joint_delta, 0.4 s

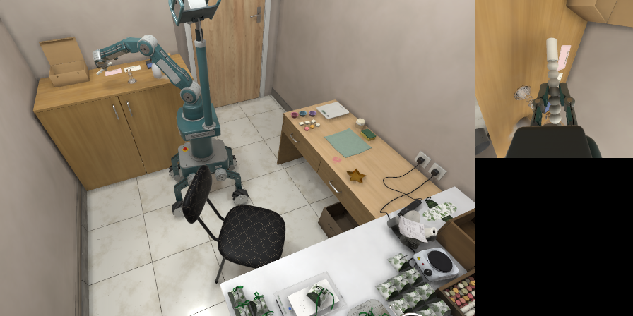R joints 24 31 81 -50 50 -22, 569 -370 346, 15 -71 -69, 37 -61 70, 16. Base. Camera 79 1562 1249, -16 -68 -72, -97 23 -1

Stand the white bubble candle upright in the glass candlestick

R536436585442448206484 B500500500
